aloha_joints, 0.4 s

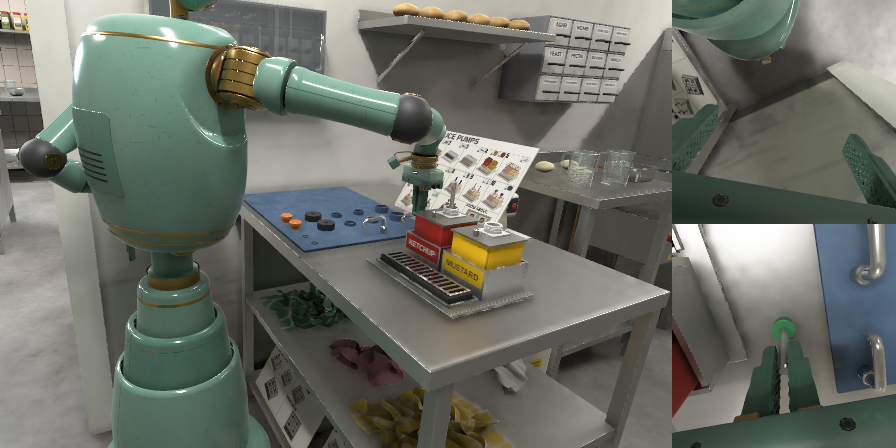R joints 77 59 -83 87 110 -96 77, 493 -389 934, 0 0 -100, 34 94 0, 9. L joints -50 -6 7 124 25 -80 45, 70 262 711, 1 2 -100, -53 85 1, 110. Torso joints 371. Base. Camera -521 -974 1271, 72 62 -32, 66 -75 5
[-0.873, -0.105, 0.127, 2.168, 0.433, -1.402, 0.783, 1.00, 1.337, 1.038, -1.447, 1.524, 1.920, -1.681, 1.345, 0.08, 0.371, 0.000, 0.000, 0.000]

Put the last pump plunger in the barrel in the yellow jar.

[-0.874, -0.105, 0.127, 2.168, 0.432, -1.401, 0.783, 1.00, 1.513, 1.088, -1.424, 1.556, 2.124, -1.926, 1.432, 0.00, 0.371, 0.000, 0.000, 0.001]
